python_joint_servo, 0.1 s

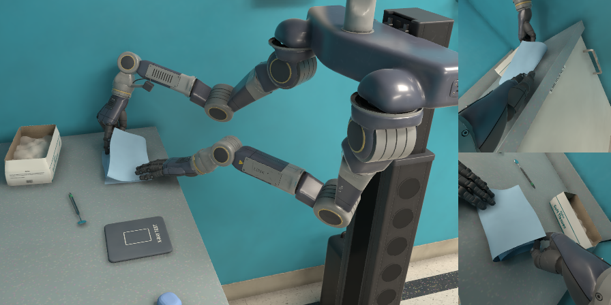R joints 57 58 -35 58 54 -94 -55, 518 -482 903, -15 -10 -98, 82 55 -18, 0, tips 33 78 94, 29 109 122, 5 40 64, -10 38 59, -22 38 55. L joints -92 33 49 79 -31 -47 7, 403 -255 841, 24 -18 -95, -75 59 -30, 30, tips 56 -104 74, 27 -143 97, 4 -154 101, -18 -145 97, -39 -120 88. Torso joints 568. Camera 604 929 1584, -26 -85 -46, -96 29 1
right.servo_j([0.991, 1.017, -0.613, 1.019, 0.941, -1.632, -0.959])
right.gripper.move(0.000)
right.move_thumb(0.033, 0.078, 0.094)
right.move_index(0.029, 0.109, 0.122)
right.move_middle(0.005, 0.040, 0.064)
right.move_ring(-0.010, 0.038, 0.059)
right.move_little(-0.022, 0.038, 0.055)
left.servo_j([-1.608, 0.579, 0.851, 1.374, -0.538, -0.812, 0.124])
left.gripper.move(0.030)
left.move_thumb(0.056, -0.104, 0.074)
left.move_index(0.027, -0.143, 0.097)
left.move_middle(0.004, -0.154, 0.101)
left.move_ring(-0.018, -0.145, 0.097)
left.move_little(-0.039, -0.120, 0.088)
torso.move(0.568)

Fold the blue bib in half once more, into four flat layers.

right.servo_j([0.999, 1.018, -0.610, 1.018, 0.942, -1.637, -0.967])
right.move_index(0.028, 0.110, 0.121)
right.move_ring(-0.010, 0.038, 0.058)
left.servo_j([-1.598, 0.589, 0.853, 1.361, -0.530, -0.833, 0.112])
left.gripper.move(0.026)
left.move_index(0.027, -0.144, 0.097)
left.move_middle(0.004, -0.146, 0.109)
left.move_ring(-0.018, -0.142, 0.099)
left.move_little(-0.040, -0.123, 0.085)
